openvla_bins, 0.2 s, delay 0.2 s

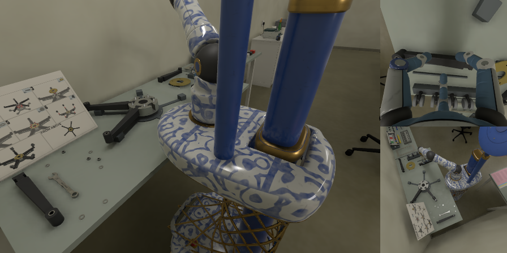R 81 -288 1134, 3 83 56, -54 -46 71, 56, tips 0 -36 147, 31 18 147, -31 18 146. Base. Camera 1296, -3 -83 -56

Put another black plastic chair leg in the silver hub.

132 137 138 128 132 130 100 128 128 128 128 128 128 128 128 128 128 128 128
